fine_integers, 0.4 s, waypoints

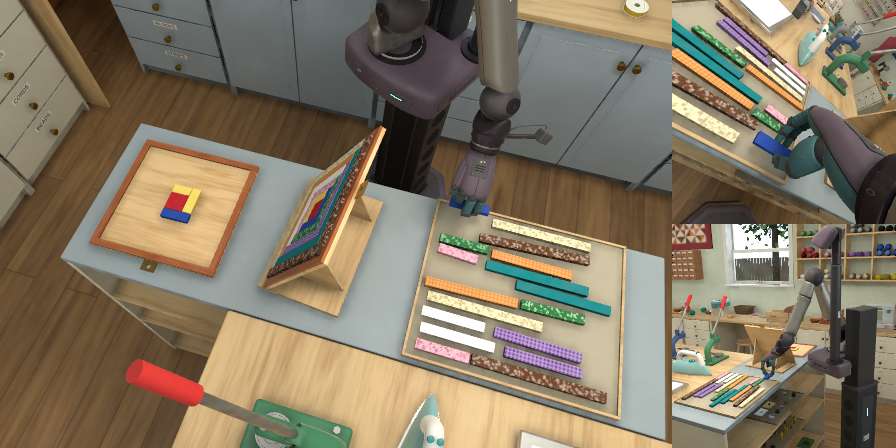R 227 375 955, 0 0 -100, 89 46 0, 17, tips 15 28 124, 24 60 125, 6 60 125, -10 42 57, -22 41 52. Base. Camera 819 525 1894, -33 -31 -89, -70 72 1
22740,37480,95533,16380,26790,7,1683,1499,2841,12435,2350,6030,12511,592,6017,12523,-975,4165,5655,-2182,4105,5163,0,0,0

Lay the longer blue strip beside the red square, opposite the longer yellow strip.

23084,37235,96670,16557,26783,-4,200,1589,4091,12106,2263,5473,12329,599,5495,12308,-1073,4284,5543,-2145,4099,5170,-4,26,0
